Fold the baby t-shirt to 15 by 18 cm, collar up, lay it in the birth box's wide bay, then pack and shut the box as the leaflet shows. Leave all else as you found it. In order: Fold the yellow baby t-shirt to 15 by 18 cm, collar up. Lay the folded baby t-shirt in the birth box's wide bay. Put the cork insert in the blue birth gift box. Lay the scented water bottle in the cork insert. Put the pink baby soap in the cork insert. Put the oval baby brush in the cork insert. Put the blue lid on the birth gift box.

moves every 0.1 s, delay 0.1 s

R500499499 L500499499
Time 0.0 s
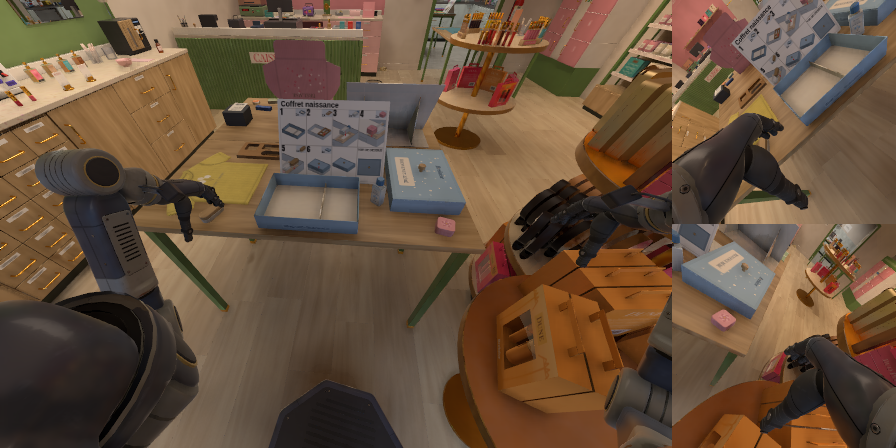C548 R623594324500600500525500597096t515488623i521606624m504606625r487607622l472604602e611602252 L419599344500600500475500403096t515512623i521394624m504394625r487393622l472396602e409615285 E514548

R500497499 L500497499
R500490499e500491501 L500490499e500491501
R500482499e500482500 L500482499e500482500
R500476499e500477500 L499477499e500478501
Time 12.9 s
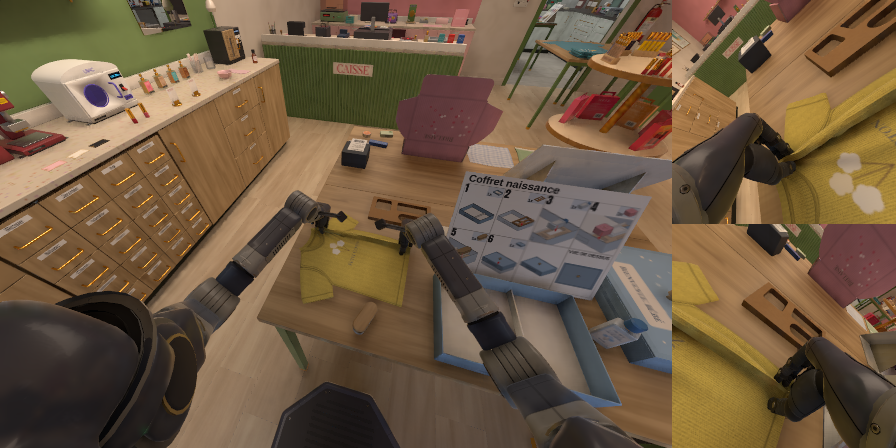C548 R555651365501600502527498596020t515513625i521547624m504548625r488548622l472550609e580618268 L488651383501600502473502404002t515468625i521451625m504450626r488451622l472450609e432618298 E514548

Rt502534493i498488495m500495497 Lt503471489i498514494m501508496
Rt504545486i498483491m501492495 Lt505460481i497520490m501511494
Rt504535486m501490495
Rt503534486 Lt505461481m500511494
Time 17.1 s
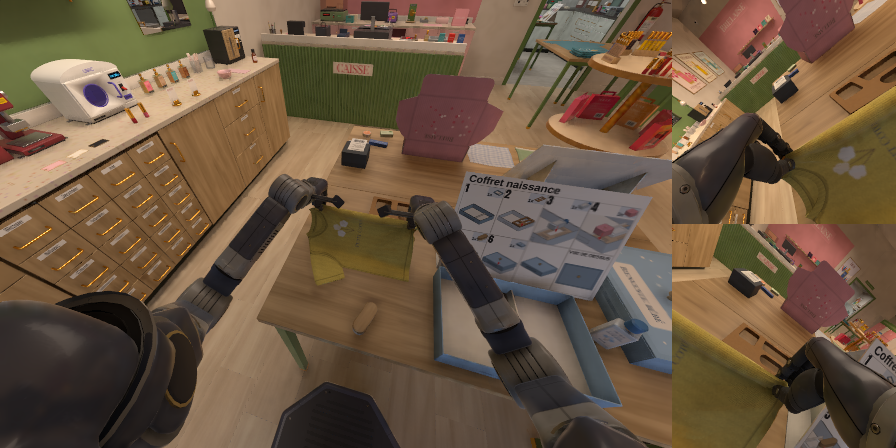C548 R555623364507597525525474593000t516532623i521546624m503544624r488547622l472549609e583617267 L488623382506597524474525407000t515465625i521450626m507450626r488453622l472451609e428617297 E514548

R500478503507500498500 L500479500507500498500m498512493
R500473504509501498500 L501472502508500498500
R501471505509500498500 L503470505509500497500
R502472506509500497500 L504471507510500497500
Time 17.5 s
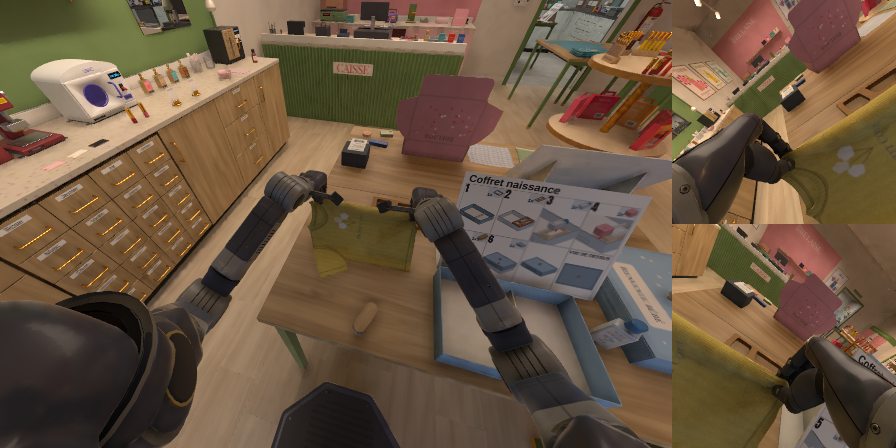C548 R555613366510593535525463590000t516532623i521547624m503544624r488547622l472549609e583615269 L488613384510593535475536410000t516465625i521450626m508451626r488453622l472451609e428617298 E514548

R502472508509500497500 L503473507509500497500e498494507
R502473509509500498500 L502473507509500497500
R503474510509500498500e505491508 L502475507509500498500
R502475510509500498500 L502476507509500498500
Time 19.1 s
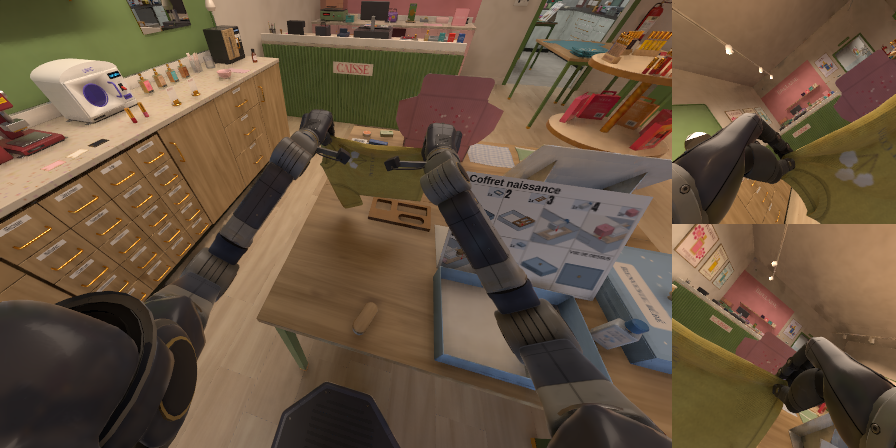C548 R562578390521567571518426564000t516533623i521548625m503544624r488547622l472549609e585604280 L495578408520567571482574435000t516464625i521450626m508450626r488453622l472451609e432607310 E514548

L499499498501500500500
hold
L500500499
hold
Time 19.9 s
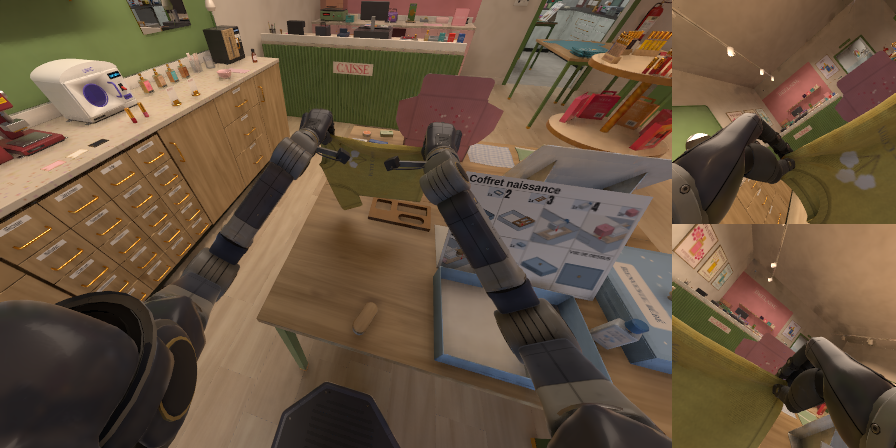C548 R561578390521567572518425564000t516533623i521548625m503544624r488547622l472549609e585604280 L495578409520566572482575436000t516464625i521450626m508450626r488453622l472451609e432607310 E514548

hold
hold
hold
hold
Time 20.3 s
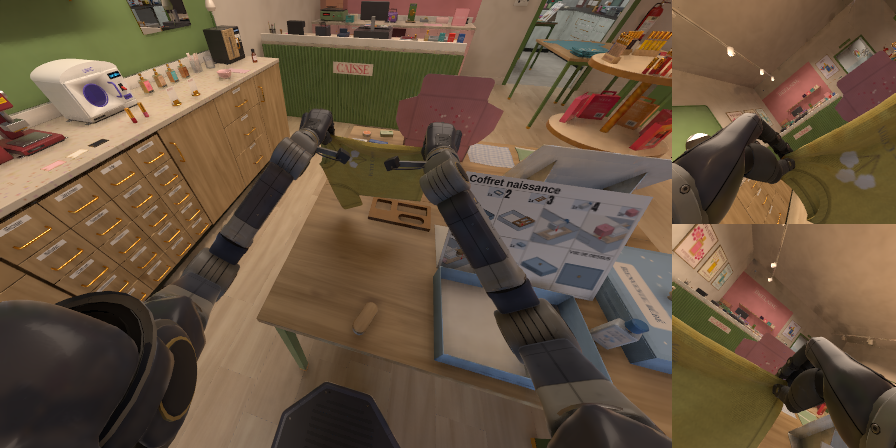C548 R561578390521567572518425564000t516533623i521548625m503544624r488547622l472549609e585604280 L495578409520566572482575436000t516464625i521450626m508450626r488453622l472451609e432607310 E514548

hold
hold
hold
hold
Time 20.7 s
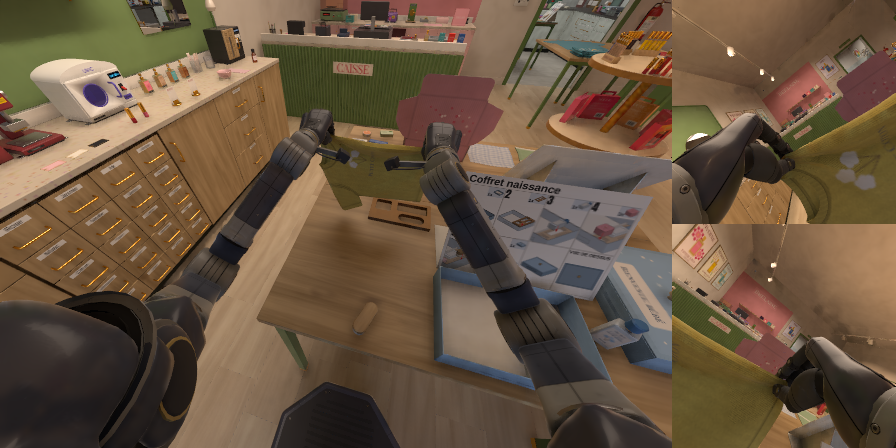C548 R561578390521567572518425564000t516533623i521548625m503544624r488547622l472549609e585604280 L495578409520566572482575436000t516464625i521450626m508450626r488453622l472451609e432607310 E514548

Le510505499
Le518510497
Le520511496
Le520509496
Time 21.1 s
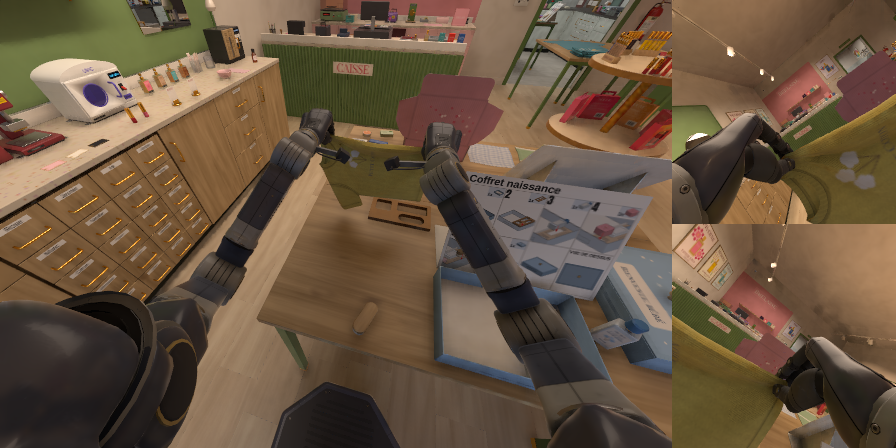C548 R561578390521567572518425564000t516533623i521548625m503544624r488547622l472549609e585604280 L495578409520566572482575436000t516464625i521450626m508450626r488453622l472451609e437611308 E514548

R501501498 L500501498e516507496
R501505497499500501500 L500506498499500501500
R501511495498500501500e503502496 L499511496498499501500
R501515493497500501500 L499517494496499501500
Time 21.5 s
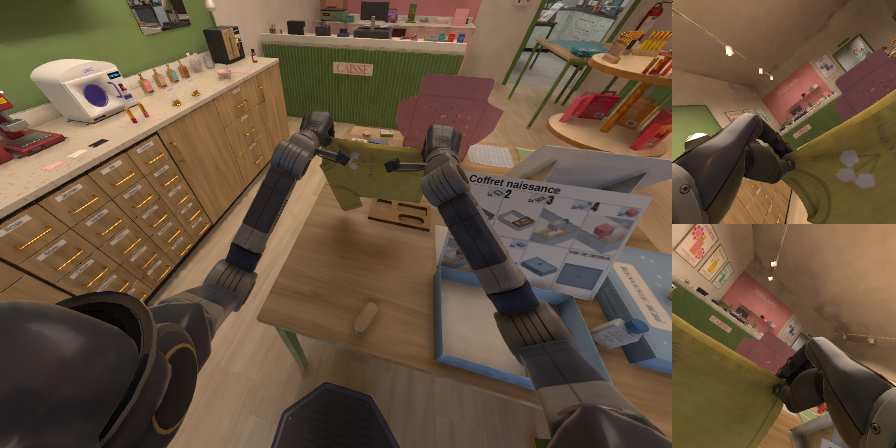C548 R562581390520568571518427565000t516533623i521548625m503544624r488547622l472549609e585605279 L494581408519568571482573434000t516464625i521450626m508450626r488453622l472451609e441614306 E514548

R500517490496499501500 L499519491496500501500
R498517487496499501500 L498519489496500501500
R497516486496500501500 L498518487496500501500
R496517486496500501500 L497516486496500501500
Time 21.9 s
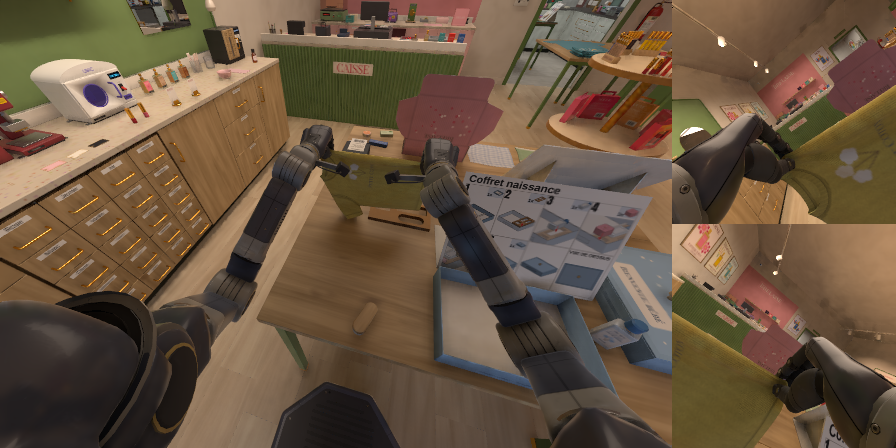C548 R561589385518572567519431570000t516533623i521548625m503544624r488547622l472549609e586609275 L494590404518573566481569430000t516464625i521450626m508450626r488453622l472451609e441618302 E514548

R497517485496500501500 L496516485496500501500
R497517483496500501500 L495515483496500501500
R497517482496500501500 L495515482496500502500
R496515482496500501500 L495515481496500502500
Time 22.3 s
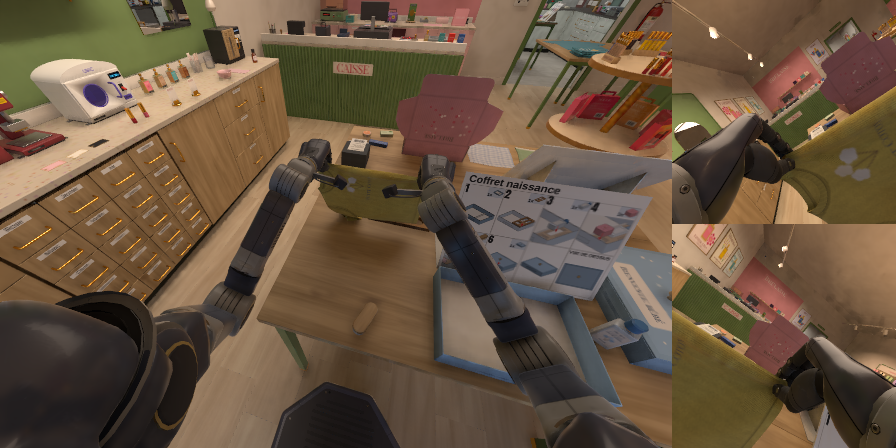C548 R560597378517576562520435574000t516533623i521548625m503544624r488547622l472549609e585614270 L492597397517577562480564426000t516464625i521450626m508450626r488453622l472451609e440622296 E514548

R495514482496500501500e500508491 L495515480496500501500
R495513481496500501500e500508491 L494514479496500501500
R495514480496500501500e498509489 L494514480496500501500
R494515480496500501500 L495514480497500501500
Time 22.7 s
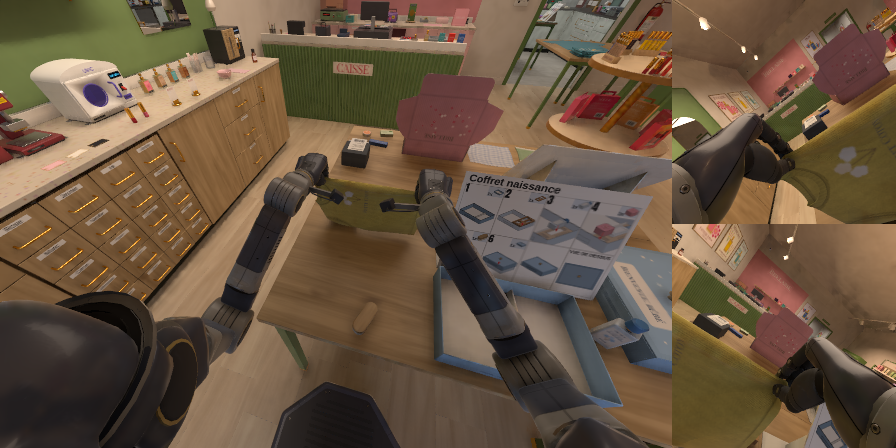C548 R557603370516580558521440577000t516533623i521548625m503544624r488547622l472549609e584618265 L489603388515580557479559422000t516465625i521450626m508450626r488453622l472451609e440626288 E514548

R494515481496501501500 L495514480497500501500
R494516480497500501500 L495514480496500501500
R494516480497500501500 L496515481496500501500
R496515482497500501500 L497515482497500501500
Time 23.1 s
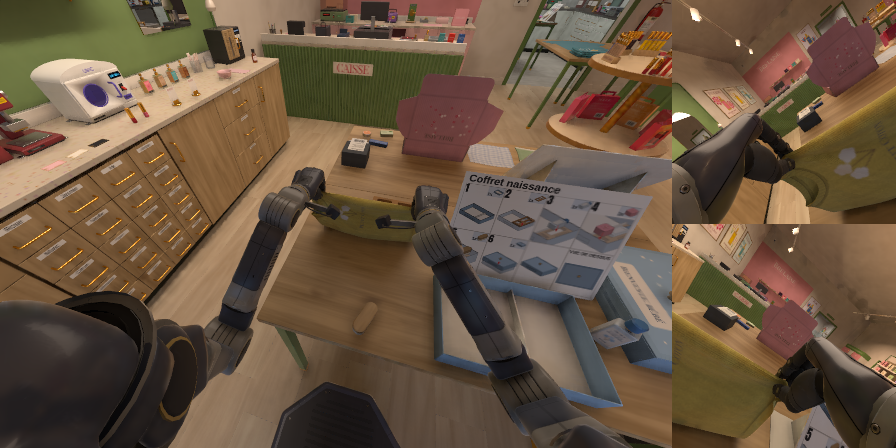C548 R555610361515583554522444580000t516533623i521548625m503544624r488547622l472549609e581623258 L487610380514583553478555419000t516465625i521450626m508450626r488453622l472451609e441630280 E514548

R496515483496500501500 L496515483497500501500
R495515483496500501500 L495516483497500501500
R495515483497500501500 L494516483497500501500
R495515482497500501500e494508482 L494515483497500501500
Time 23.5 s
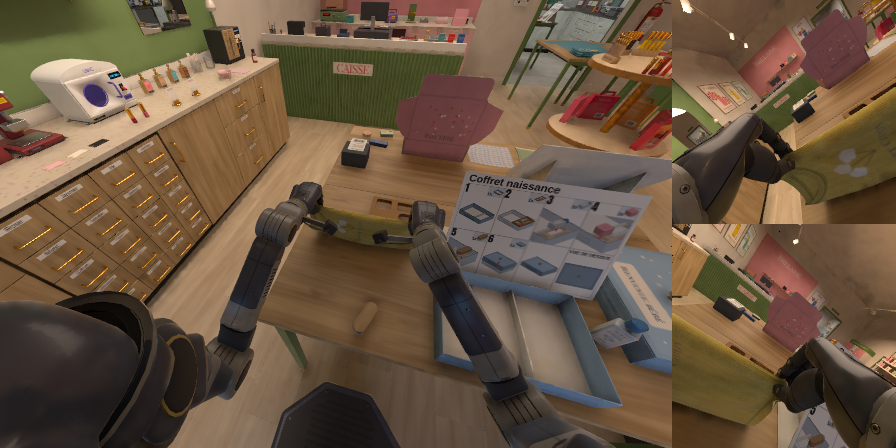C548 R553617354513586549523449583000t516533623i521548625m503544624r488547622l472549609e578627251 L485618372513586550477551417000t516465625i521450626m508450626r488453622l472451609e443633270 E514548

R496516482497500500500e493507482 L495515483497500501500
R496516483497500500500 L494515482497500500500
R496516483497500501500 L495515482497500500500
R497514483497500501500 L496515482497500501500
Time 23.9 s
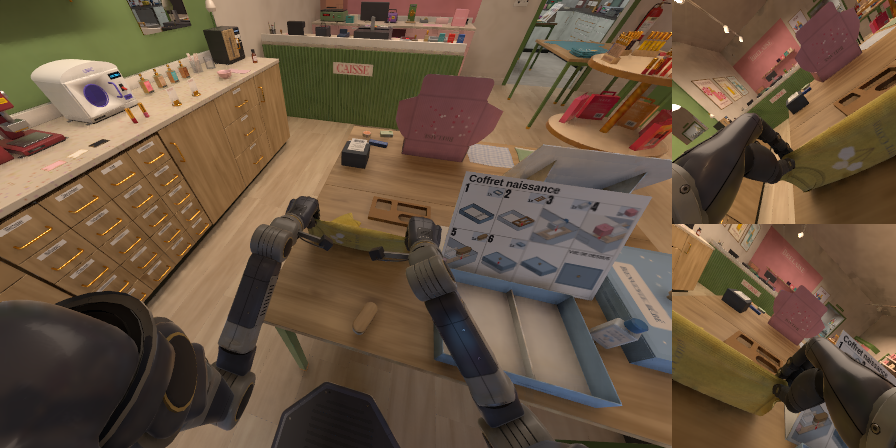C548 R551625347513588545523453585000t516533623i521548625m503544624r488547622l472549609e573631242 L483625365513588546477548415000t516465625i521450626m508450626r488453622l472451609e446635259 E514548

R496514483497500501500 L496515482497500501500
R496515482 L496515482497500501500
R495516481498500500500 L496515482497500501500
R494516482497500500500 L496516483497500501500
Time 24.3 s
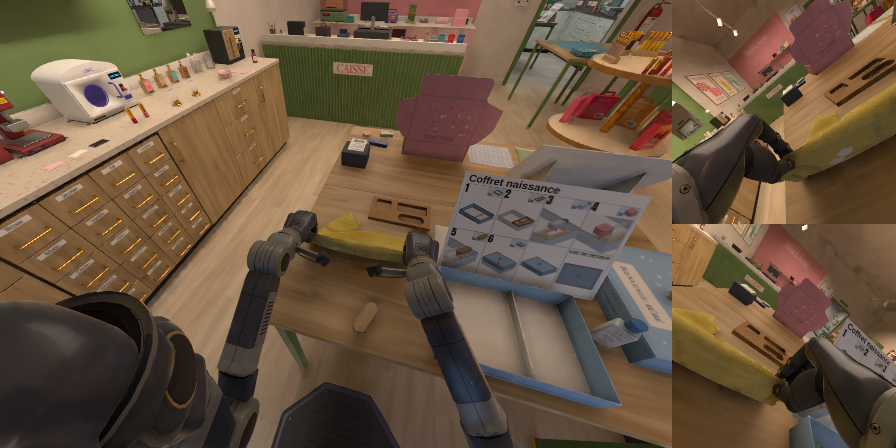C548 R549632339512590542524456587000t516533623i521548625m503544624r488547622l472549609e563635230 L481632357511590542476543413000t516465625i521450626m508450626r488453622l472451609e451635248 E514548

R494515483497500501500 L496516483
R496515483497500501500 L495516483498500501500
R496515482498500501500 L494514482497500501500
R494515482498500501500 L494513481497500501500
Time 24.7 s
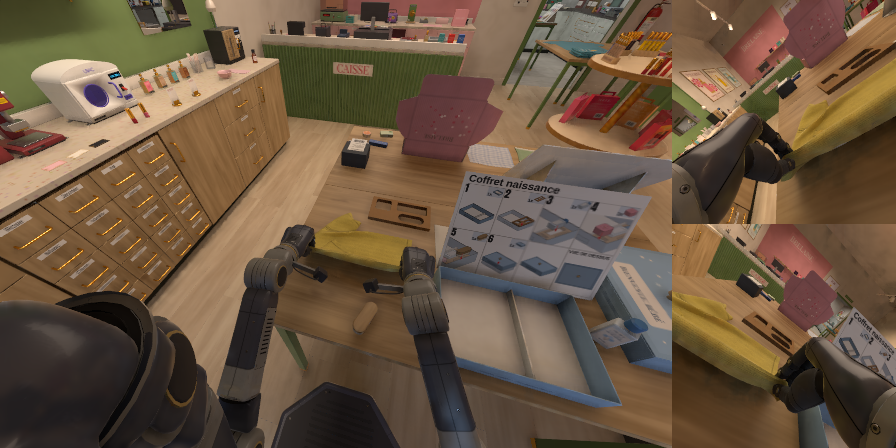C548 R547638332510592539524460588000t516533623i521548625m503544624r488547622l472549609e545634218 L479639350510592538476540412000t516465625i521450626m508450626r488453622l472451609e456633237 E514548

R494514481497500500500 L494513481497500501500e515492477
R495514481497500500500 L494513481497501500500e515492478
R495514482498500501500 L495512483497500500500
R496512484498500501500 L497511485498500501500
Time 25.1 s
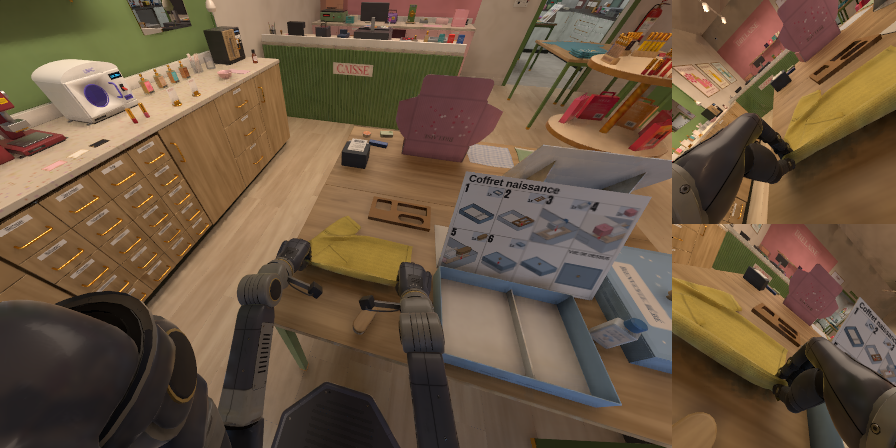C548 R544645324509593535525464590000t516533623i521548625m503544624r488547622l472549609e532630208 L477645342510593534475536410000t516465625i521450626m508451626r488453622l472451609e462630228 E514548

R497509486498500500500 L497509487498500501500e500494485
R498506490 L497507489e496496489
R498504494499500500500 L498503493
L499501497
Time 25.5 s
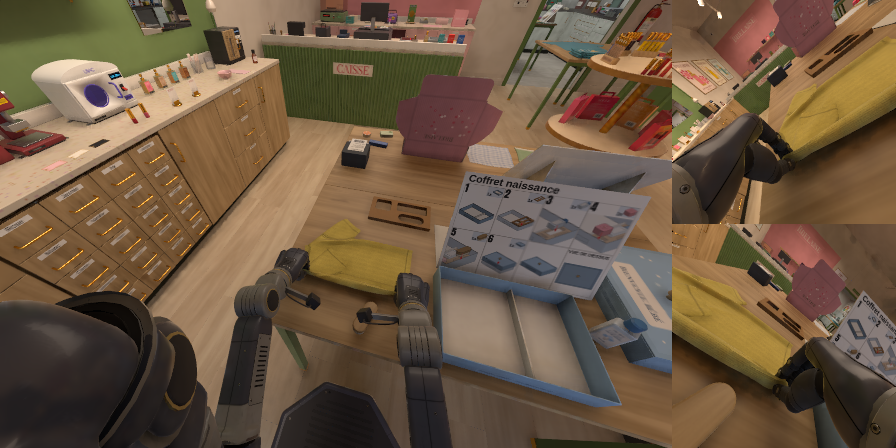C548 R543648320509594533525466591000t516533623i521548625m503544624r488547622l472549609e529627203 L476648338509594533475534409000t516465625i521450626m508451626r488453622l472451609e461628223 E514548

hold
L500500499
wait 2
R499500495499500501500 L499500496499500500500
R498501491498500501500 L497502493497500501500e496499498
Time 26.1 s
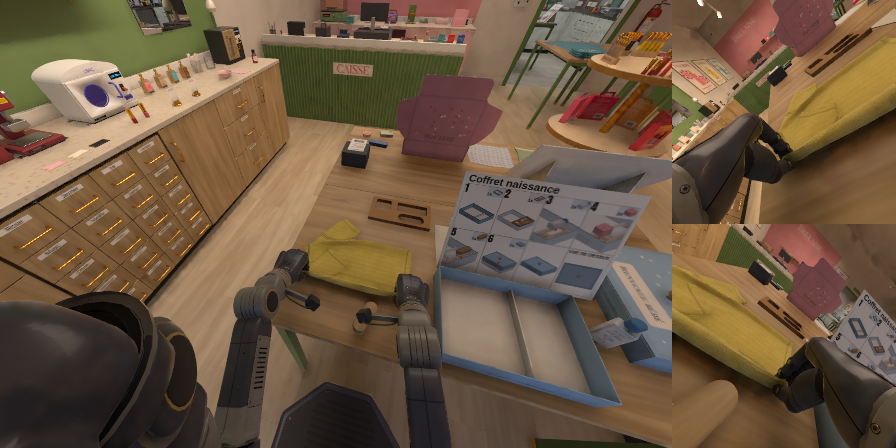C548 R543648319509594532525467591000t516533623i521548625m503544624r488547622l472549609e529626203 L475648337509594532475533409000t516465625i521450626m508451626r488453622l472451609e462627223 E514548

R498502491497500501500 L497503492497500501500e496499497
R498501492497500501500 L497502493497500501500
R498501491497500501500 L496503493497500501500
R499501491497501501500 L496502494498500501500
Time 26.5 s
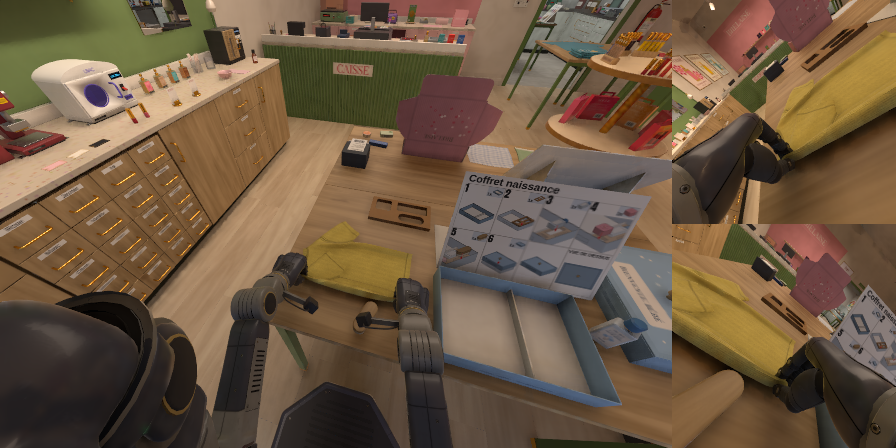C548 R542649315507596528525471592000t516533623i521548625m503544624r488547622l472549609e527625201 L474649334508596528475529408000t516465625i521450626m508451626r488453622l472451609e461627222 E514548

R499500495 L498501495
L499500498499500500500
hold
L500500500
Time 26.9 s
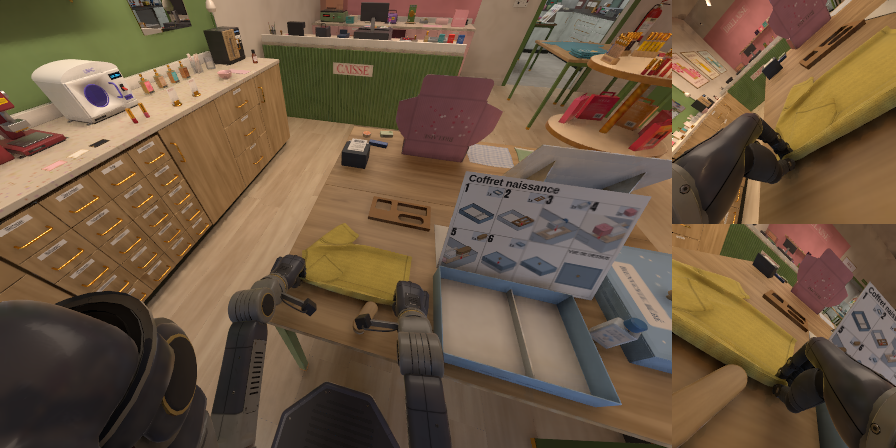C548 R542649314507596527526472593000t516533623i521548625m503544624r488547622l472549609e527625200 L473650333507596526475527407000t516465625i521450626m508451626r488453622l472451609e461627221 E514548

hold
hold
L500500499
L500501500
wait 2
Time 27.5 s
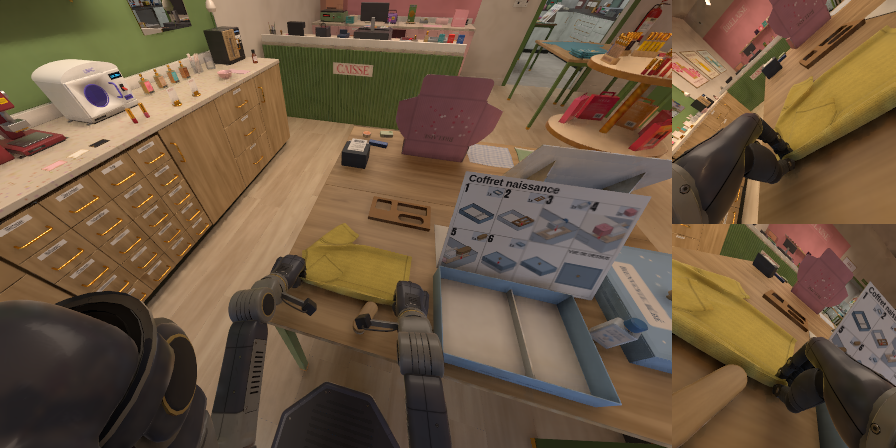C548 R542649314507596527526472593000t516533623i521548625m503544624r488547622l472549609e527625200 L473650333507596526475527407000t516465625i521450626m508451626r488453622l472451609e461627221 E514548

hold
Rt503529487i498484492m502496497r500502500l499502501 Lt504466484i498518491m497510494r500498500l500498501
Rt501513495i499501499m500509501r499509501l498509501 Lt501485493i500503498m497497498r500493500l498490502
Rt499493501i500517502m499522502r499523500l499520501 Lt500508499i500483501m497481500r499474502l499479501
Rt499485501i501524500m500523501r499524500l500522500 Lt500517500i499479500m499477500r499475500l500478500
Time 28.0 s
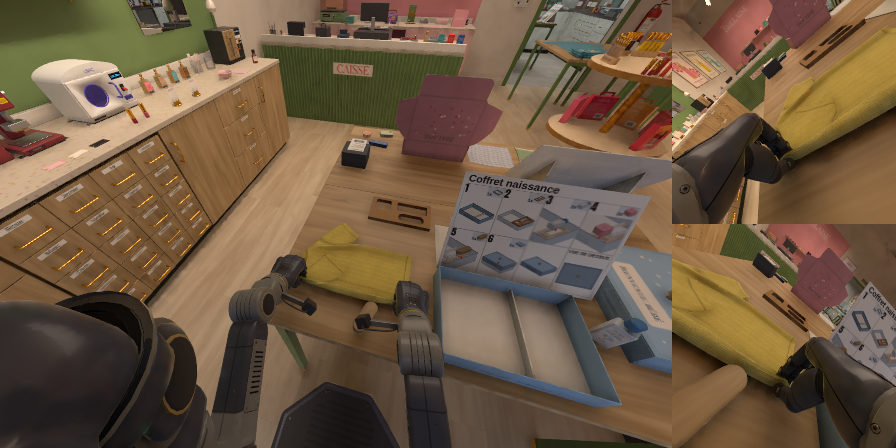C548 R542649314507596527526472593003t516536622i521553626m504554625r487557623l471558610e527625200 L473650333507596526475527407002t516463623i522446626m504444626r487443623l470441611e461627221 E514548

Rt499481502i500524499m501517500r501517499l501515499 Lt499521501i499480499m500480499r500481500
Rt500489501i500514499m501512500r501508499l501508499 L500499499t499513501i500488499m500490499r501493498l502493499
Rt500497500i500504500l501505499 Ll501496499
R500500499 Lt500505500i500499500m500500501l501497499
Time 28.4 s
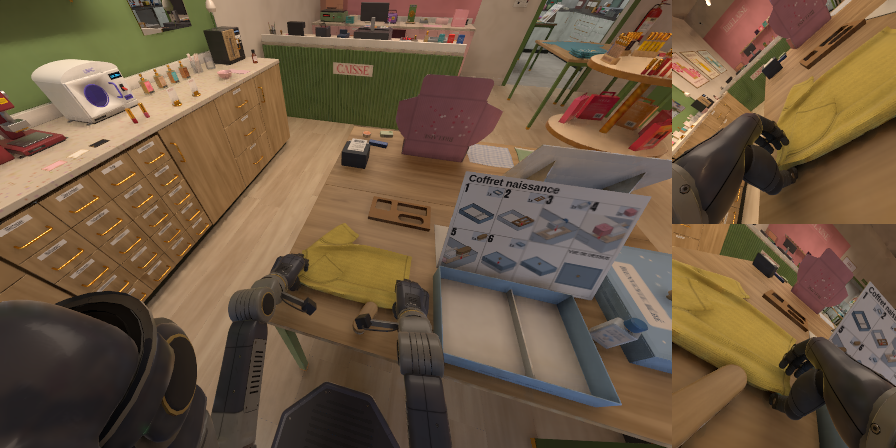C548 R542649314507596527526472593041t515518624i521575625m504574625r487574621l472575609e527625200 L473650333507596526475527407039t515479624i521425625m504425625r488425622l472425610e461627221 E514548

Rt500501500m500501500 Lt500505500m500501500
hold
Lt500505501
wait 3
R499497499 L500498498t500505501
